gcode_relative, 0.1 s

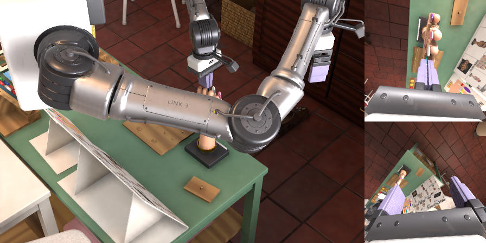R 591 -122 560, 0 0 -100, 0 -100 0, 94. L 394 165 294, 4 -5 -100, -82 -57 0, 1. Camera 157 -1083 1350, 9 71 -69, 99 -14 -2

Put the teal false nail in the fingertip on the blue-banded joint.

T2 G91 G1 X-0.2 Y-1.0 Z-0.3 A0.7 B0.4 C-0.3 S0.0
